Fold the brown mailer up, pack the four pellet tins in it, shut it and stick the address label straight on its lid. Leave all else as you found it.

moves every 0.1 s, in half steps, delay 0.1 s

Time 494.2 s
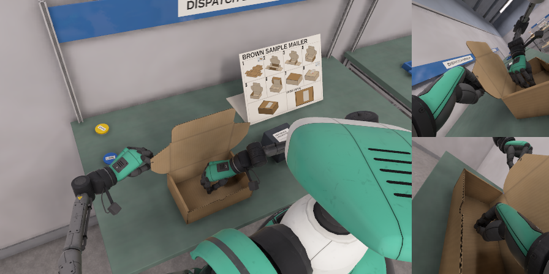C548 R520734399484599499402484493000t514547622i522550625m505549624r487551622l472553609e631668417 L472702398553567552452574453000t514452622i523450625m504451625r487449622l472447610e450667286

L515502478501498498500
L516502476501496498500
L516500476500496500500
L516500481500494500500
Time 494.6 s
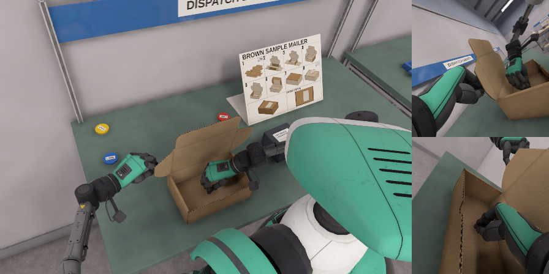C548 R520734399484599499402484493000t514547622i522550625m505549624r487551622l472553609e631668417 L475702393552567553453574452000t514452622i523450625m504451625r487449622l472447610e451666280

L517502485500490500500
L518504488498488499500
L516502487498490499500
L512502492500494500500
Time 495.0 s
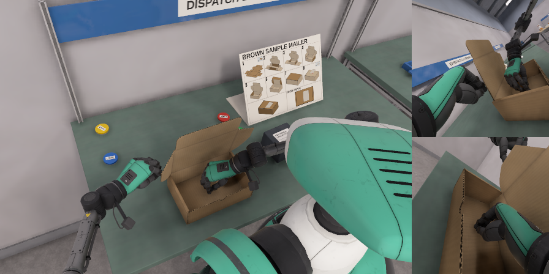C548 R520734399484599499402484493000t514547622i522550625m505549624r487551622l472553609e631668417 L478702390548567557457574448000t514452622i523451625m504451625r487449622l472447610e451664274

hold
hold
hold
L510502497501494498500
